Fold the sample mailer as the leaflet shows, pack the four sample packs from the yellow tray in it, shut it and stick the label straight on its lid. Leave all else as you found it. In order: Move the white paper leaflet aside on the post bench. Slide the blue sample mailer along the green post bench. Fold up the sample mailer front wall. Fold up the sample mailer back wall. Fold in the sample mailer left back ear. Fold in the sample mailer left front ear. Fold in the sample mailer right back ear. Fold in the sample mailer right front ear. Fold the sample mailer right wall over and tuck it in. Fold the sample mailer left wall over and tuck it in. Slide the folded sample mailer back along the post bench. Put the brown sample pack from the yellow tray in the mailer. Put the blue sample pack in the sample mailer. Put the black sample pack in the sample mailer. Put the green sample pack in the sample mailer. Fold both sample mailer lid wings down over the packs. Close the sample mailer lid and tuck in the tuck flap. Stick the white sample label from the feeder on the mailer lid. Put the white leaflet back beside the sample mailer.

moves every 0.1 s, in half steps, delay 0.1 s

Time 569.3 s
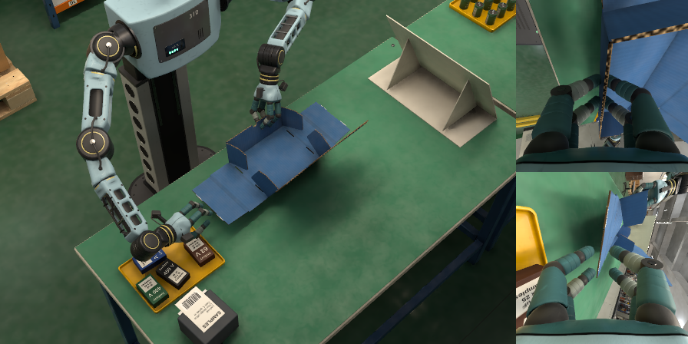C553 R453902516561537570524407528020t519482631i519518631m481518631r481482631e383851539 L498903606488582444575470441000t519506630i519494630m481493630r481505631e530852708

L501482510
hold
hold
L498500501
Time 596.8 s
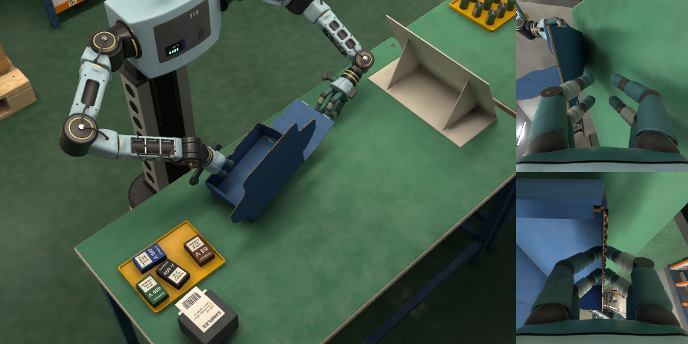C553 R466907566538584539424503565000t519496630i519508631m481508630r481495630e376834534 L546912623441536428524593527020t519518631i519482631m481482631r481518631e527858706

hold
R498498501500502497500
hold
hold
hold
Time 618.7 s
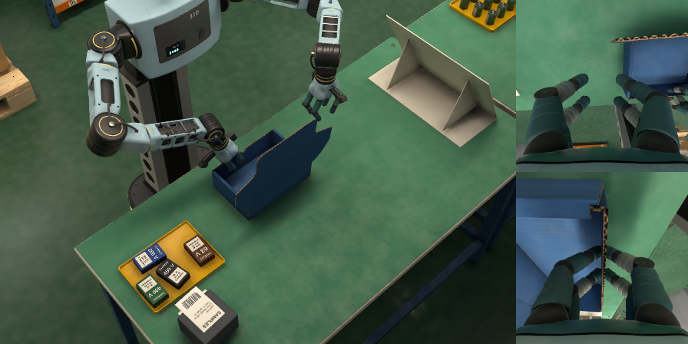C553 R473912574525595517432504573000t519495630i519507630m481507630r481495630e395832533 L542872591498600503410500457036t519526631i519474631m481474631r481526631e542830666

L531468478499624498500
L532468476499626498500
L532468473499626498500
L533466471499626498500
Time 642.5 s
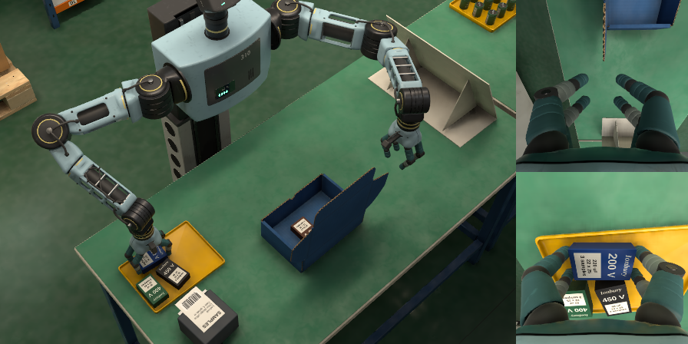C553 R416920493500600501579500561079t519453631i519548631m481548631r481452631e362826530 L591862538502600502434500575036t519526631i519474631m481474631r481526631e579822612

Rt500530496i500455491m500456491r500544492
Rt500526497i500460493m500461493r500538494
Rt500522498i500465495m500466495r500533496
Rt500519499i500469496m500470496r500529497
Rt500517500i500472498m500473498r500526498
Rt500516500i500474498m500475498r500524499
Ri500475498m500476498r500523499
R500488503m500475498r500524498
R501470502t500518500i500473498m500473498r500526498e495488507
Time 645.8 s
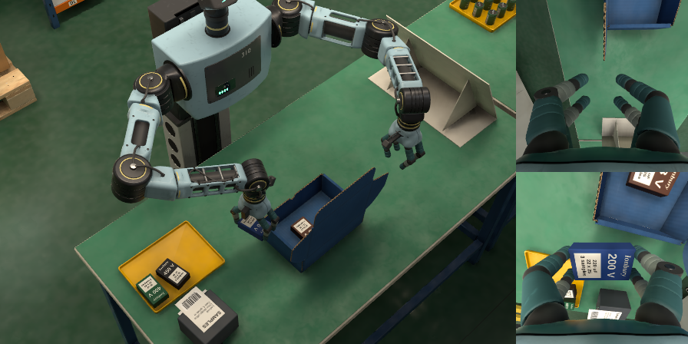C553 R497892503500600501580501439077t519454631i519547631m481546631r481453631e424820488 L591862539502600502434500575036t519526631i519474631m481474631r481526631e579822613

R614512516499538498500
R605528515499526498500
R584546512499514496500
R556562507499506496500e561532516
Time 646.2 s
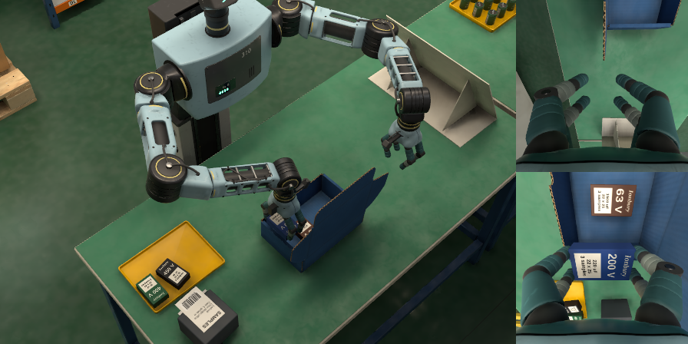C553 R515895505500600501567501426077t519454631i519547631m481546631r481453631e443822490 L592862539502600501434500575036t519526631i519474631m481474631r481526631e579821613

R528574502
R510582499
R502568499
R497544500
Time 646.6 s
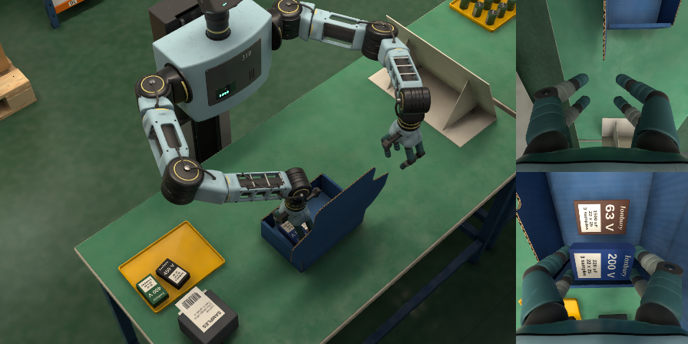C553 R519908506501600501566500425077t519454631i519547631m481546631r481453631e448828492 L592862539502600501434500575036t519526631i519474631m481474631r481526631e579823613

hold
hold
hold
hold
hold
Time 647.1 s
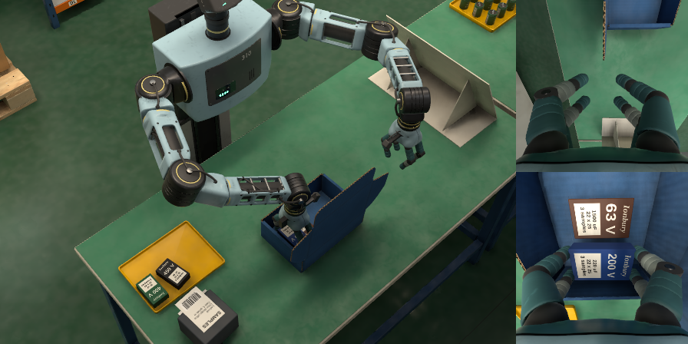C553 R519911506501600501567499425077t519454631i519547631m481546631r481453631e448830493 L592862539502600501434500575036t519526631i519474631m481474631r481526631e579823613

hold
R497498500
R494498500
hold
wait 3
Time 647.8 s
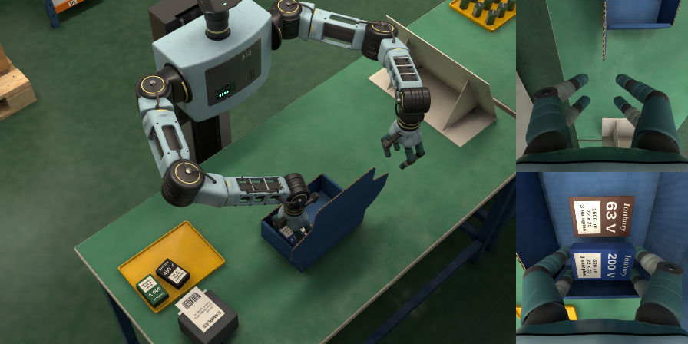C553 R519911505502600501567499425077t519454631i519547631m481546631r481453631e448829492 L592862539502600501434500575036t519526631i519474631m481474631r481526631e579823613

R497514500
R496528498
R494540500
R494538500i500470497m500471497r500529497
R496526501
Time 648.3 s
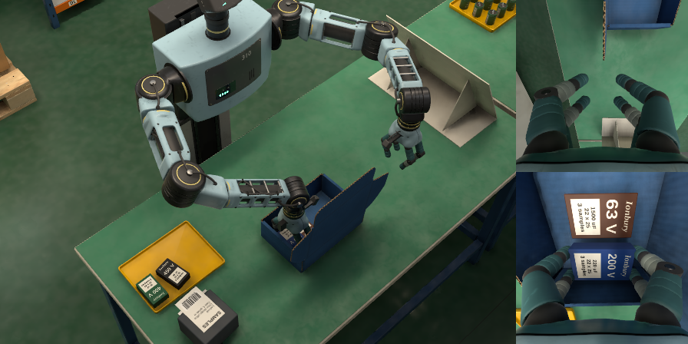C553 R518916505501600501567500425077t519454631i519547631m481546631r481453631e448832493 L592862539502600501434500575036t519526631i519474631m481474631r481526631e579823613

hold
hold
hold
hold
R498502501
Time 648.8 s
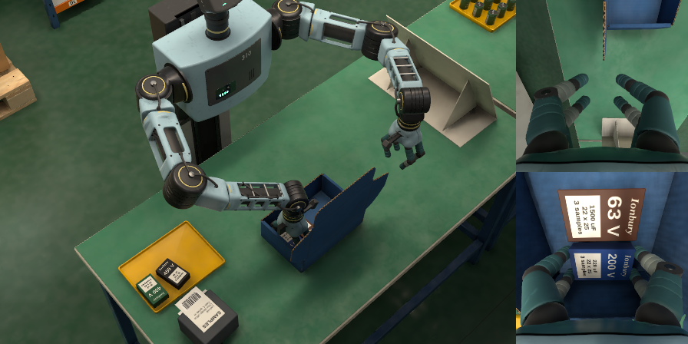C553 R518918505501600501567499425077t519454631i519547631m481546631r481453631e448833493 L592862539502600501434500575036t519526631i519474631m481474631r481526631e579823613

R498504501
R498506501
R498506501e508498503
R498506501
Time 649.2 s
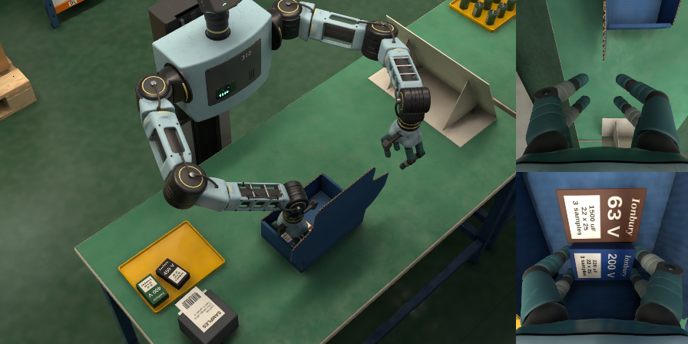C553 R518919505501600501567500425077t519454631i519547631m481546631r481453631e449834493 L592862539502600501434500575036t519526631i519474631m481474631r481526631e579823613

R498504501
R498506501
R498504501
hold
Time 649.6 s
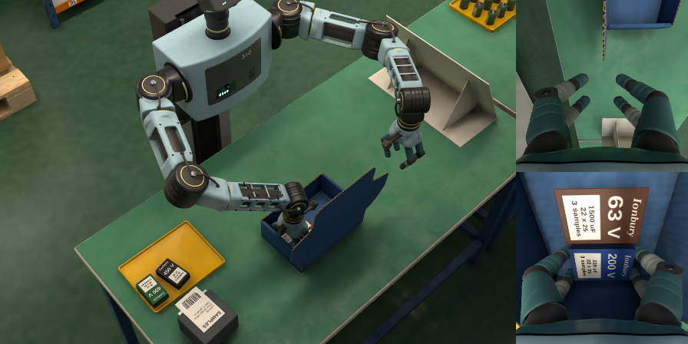C553 R518920505501600501567499425077t519454631i519547631m481546631r481453631e449833494 L592862539502600501434500575036t519526631i519474631m481474631r481526631e579822613

R497498500
hold
hold
hold
hold
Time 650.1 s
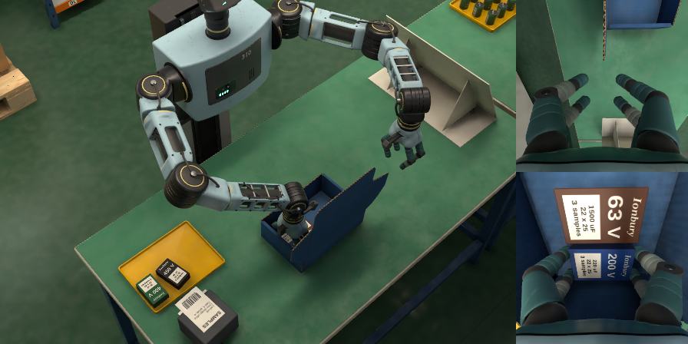C553 R518920505501600501567499425077t519454631i519547631m481546631r481453631e449833494 L592862539502600501434500575036t519526631i519474631m481474631r481526631e579823613

hold
Rt500511500i500484500m500484500r500516500
R498496501t500501500i500498500m500499500r500501500
R498488501t500498500i500502500m500502500r500498500
R498478501t500496500i500504500m500504500r500496500
R497464503t500490500i500509500m500508500r500491500
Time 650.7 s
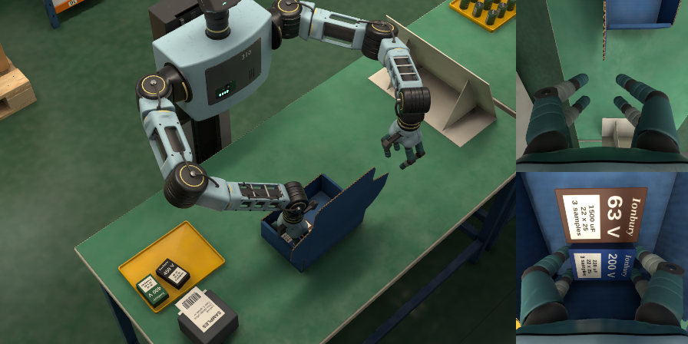C553 R518918505502600501567499425082t519451631i519550631m481549631r481451631e449833493 L592862539502600501434500575036t519526631i519474631m481474631r481526631e579822613

R497450503t500490500i500510500m500509500r500490500
R497430503t500494500i500505500m500506500r500494500
R494416500r500498500
R476410494
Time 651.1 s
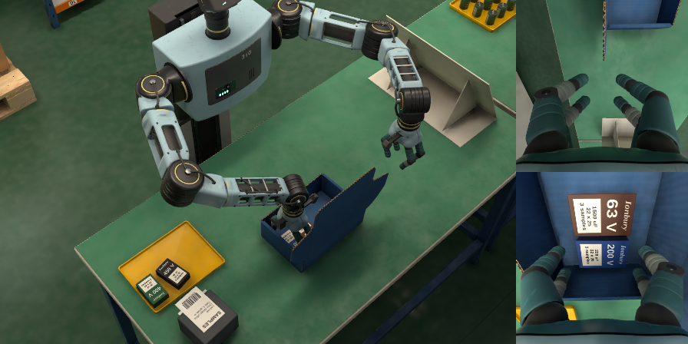C553 R518908505502600500567499425098t519443631i519557631m481557631r481443631e446828492 L592862539502600501434500575036t519526631i519474631m481474631r481526631e579822613

R453416488501498502500e449454483
R422434480501496502500
R401454474501494502500
R386476468500494503500
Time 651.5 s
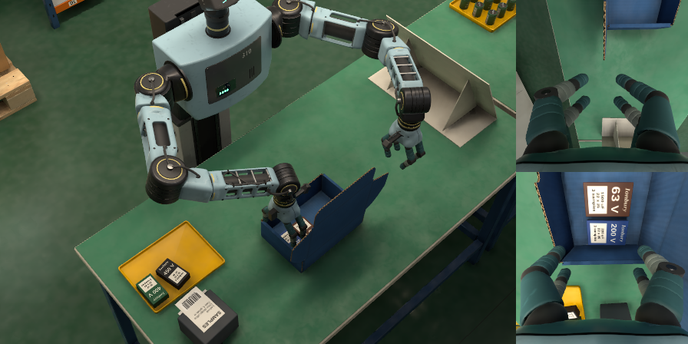C553 R508896502502600501568499427098t519443631i519557631m481557631r481443631e434821489 L592862539502600501434500575036t519526631i519474631m481474631r481526631e579821613

R379488467500492503500
R379496467500490503500
R380498468501490502500
R380500468501490502500
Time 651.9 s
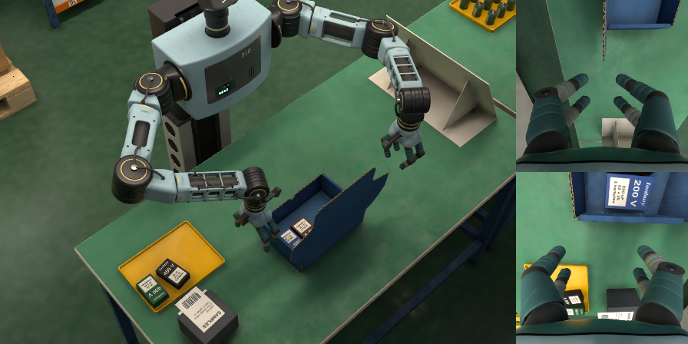C553 R488894496502600500572499430097t519443631i519557631m481557631r481443631e413820489 L591862539502600501434500575036t519526631i519474631m481474631r481526631e579822613

R378504468501490502500
R378510465500490503500
R379516464500492503500
R384522465500492503500
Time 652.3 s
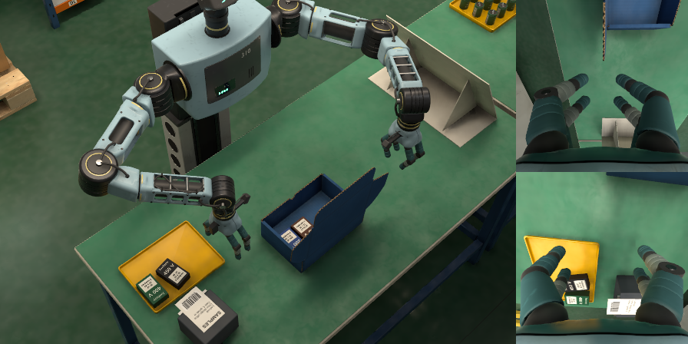C553 R468895490502600501576499435097t519443631i519557631m481557631r481443631e393821496 L591862539502600501434500575036t519526631i519474631m481474631r481526631e579822613

R383526468500492503500
R383526471500492503500e414514566
R383526471498494501500
R391528475498494501500
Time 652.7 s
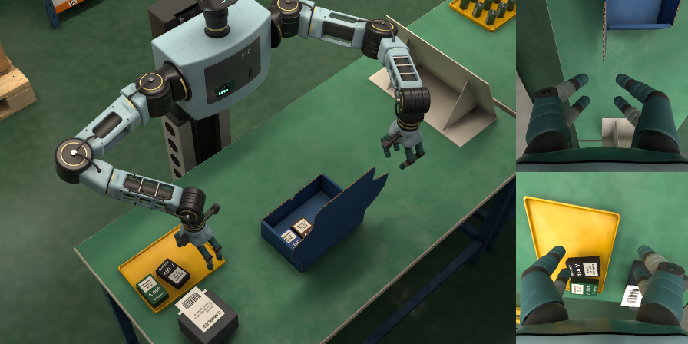C553 R448900484502600501579499438097t519443631i519557631m481557631r481443631e378823507 L591862539502600501434500575036t519526631i519474631m481474631r481526631e579822613

R407532477e452508552
R429542482500496503500
R449548486
R469534492
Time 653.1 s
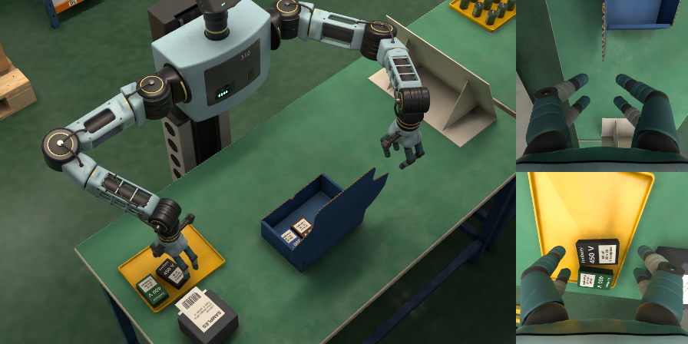C553 R435907480501600501580500440097t519443631i519557631m481557631r481443631e371824514 L591862539502600501434500575036t519526631i519474631m481474631r481526631e579823612

R485518497500500500500
hold
hold
hold
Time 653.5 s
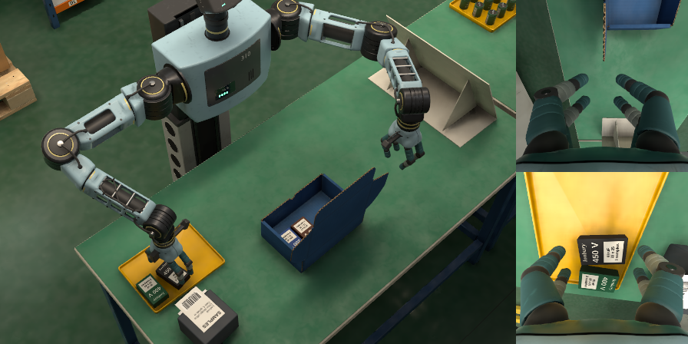C553 R433909480501600501580500440097t519443631i519557631m481557631r481443631e371824514 L591862539502600501434500575036t519526631i519474631m481474631r481526631e579823612

hold
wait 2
R503498503
hold
hold
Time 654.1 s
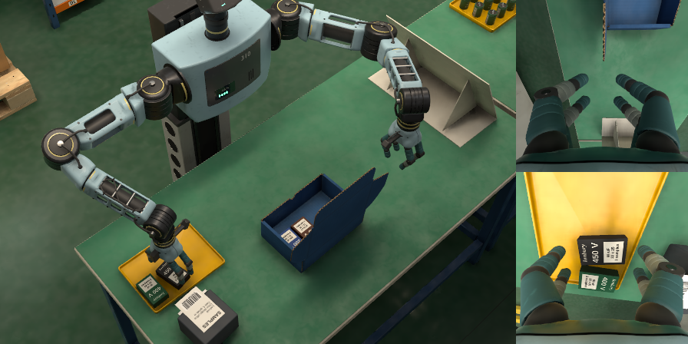C553 R433909480501600501580500440097t519443631i519557631m481557631r481443631e371824514 L591862539502600502434500575036t519526631i519474631m481474631r481526631e579823612

hold
R500512503t500504500i500496500m500496500r500504500
R500524503t500508502i500489502m500489502r500511502
R500534503t500503500i500497500m500497500r500503500
R500536503t500509501i500486501m500486501r500513501
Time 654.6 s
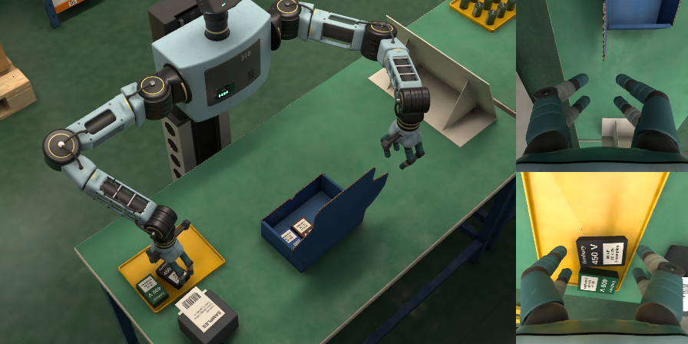C553 R433912480501600501580500440087t519448632i519551632m481552632r481448632e372824513 L591862539502600501434500575036t519526631i519474631m481474631r481526631e579823612

R497538503t500498499i500502499m500503499r500497499
R497536503i500503499m500503499r500497499
R497526503t500496499i500507499m500507499
Ri500504499r500497499
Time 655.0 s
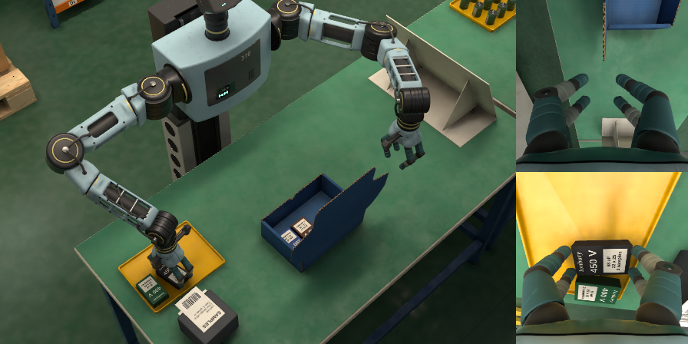C553 R433918480501600501580500440087t519448631i519551632m481551632r481449632e374825511 L591862539502600501434500575036t519526631i519474631m481474631r481526631e579823612

hold
Ri500501500
hold
hold
Rt500505500i500495500m500491500r500505500
